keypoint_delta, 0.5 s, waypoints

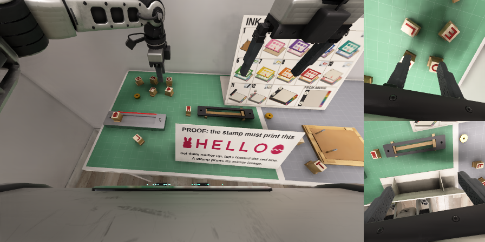R 202 174 241, 0 100 0, 100 0 0, 110. L -86 340 434, 0 100 -1, 4 1 100, 46. Base. Head 0 59. Camera 419, 0 86 52, 100 0 0

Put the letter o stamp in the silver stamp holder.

R500500500500500500500500500 L523517529502500502503501502 B500500500
